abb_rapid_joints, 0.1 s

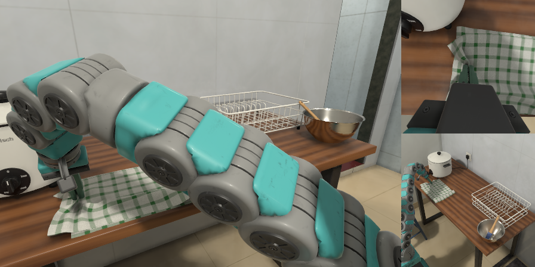R joints -19 12 -14 6 4 32 42, 600 397 27, 44 -4 -90, -2 -100 3, 2. Torso joints 182. Camera 61 345 341, 84 -42 -34, -45 -89 -1
MoveAbsJ [-18.8,12.5,-14.1,5.8,4.0,32.1,42.5], vmax, fine, tool0;
g_MoveTo 2.3;
Set_torso [182.0];

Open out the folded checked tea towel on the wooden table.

MoveAbsJ [-18.8,11.9,-14.0,6.8,4.6,31.3,41.9], vmax, fine, tool0;
g_MoveTo 0.0;
